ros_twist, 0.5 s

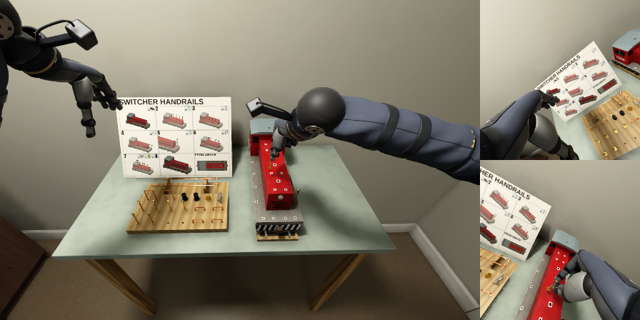R 548 -100 1036, 7 17 -98, 99 -11 5, 0, tips 15 39 124, 16 52 126, 6 44 67, -10 42 60, -21 41 54. L 540 288 1153, 0 0 -100, -100 0 0, 96, tips 15 12 123, 21 -106 124, 4 -106 125, -13 -107 122, -28 -104 102. Base. Camera 135 -2 1372, 76 -2 -65, -2 -100 0

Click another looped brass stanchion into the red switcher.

right_twist: {linear: {x: 0.037, y: -0.113, z: -0.035}, angular: {x: 0.00, y: 0.00, z: 0.00}}
right_gripper: {position: 0.000}
right_thumb: {thumb_x: 0.000, thumb_y: 0.000, thumb_z: 0.000}
right_index: {index_x: 0.000, index_y: 0.000, index_z: 0.000}
right_middle: {middle_x: 0.000, middle_y: 0.000, middle_z: 0.000}
right_ring: {ring_x: 0.000, ring_y: 0.000, ring_z: 0.000}
right_little: {little_x: 0.000, little_y: 0.000, little_z: 0.000}
left_twist: {linear: {x: 0.000, y: 0.000, z: 0.000}, angular: {x: 0.00, y: 0.00, z: 0.00}}
left_gripper: {position: 0.096}
left_thumb: {thumb_x: 0.000, thumb_y: 0.000, thumb_z: 0.000}
left_index: {index_x: 0.000, index_y: 0.000, index_z: 0.000}
left_middle: {middle_x: 0.000, middle_y: 0.000, middle_z: 0.000}
left_ring: {ring_x: 0.000, ring_y: 0.000, ring_z: 0.000}
left_little: {little_x: 0.000, little_y: 0.000, little_z: 0.000}
cmd_vel: {linear: {x: 0.000, y: 0.000}, angular: {z: 0.000}}
